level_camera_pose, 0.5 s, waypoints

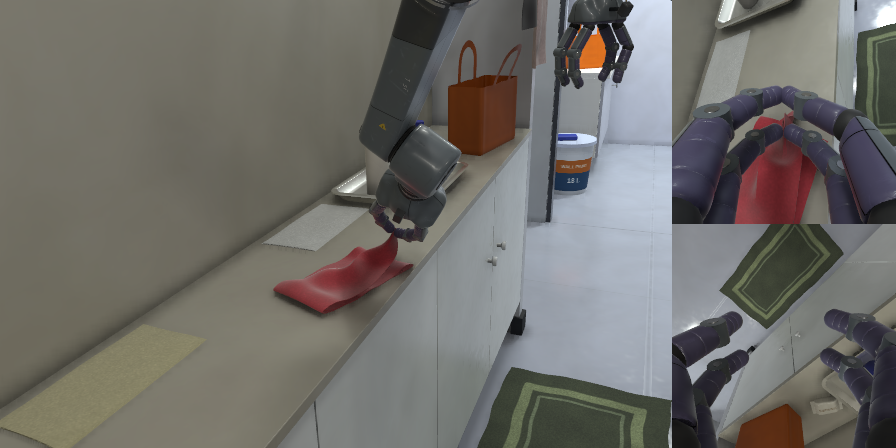R 547 196 1310, 0 100 0, -95 0 -31, 79, tips 22 -49 176, 22 49 176, -22 49 176, -22 -49 176. L 94 387 1009, -7 62 78, 83 47 -29, 0, tips 22 4 177, 22 -9 177, -22 -9 178, -22 9 178. Camera 1320, -2 36 93, 100 7 0
R637549577500600500405500469079t500500500i500500500m500500500r500500500 L523597502493562578583547471000t500500500i500500500m500500500r500500500

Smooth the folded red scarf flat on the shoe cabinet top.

R637549577500600500405500469080t500499500 L525598502505571571583537458000t500483491i500524488m500526487r500475487
